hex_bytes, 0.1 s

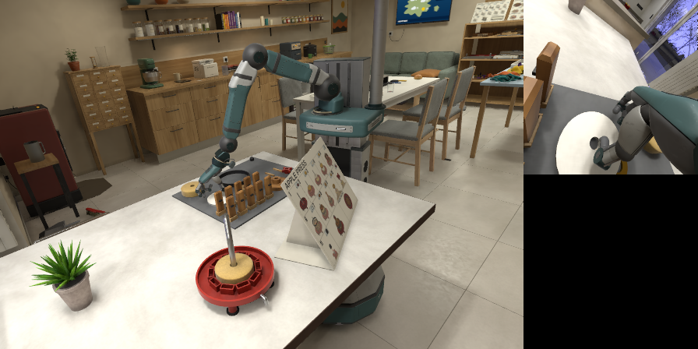R -272 623 1172, 6 100 -4, -97 5 -24, 32, tips 16 14 108, 16 80 110, 6 43 75. Base. Camera 656, -4 42 91, 100 9 0

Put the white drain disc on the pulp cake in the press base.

801805844800800800A92800800800800800800800800800800800800
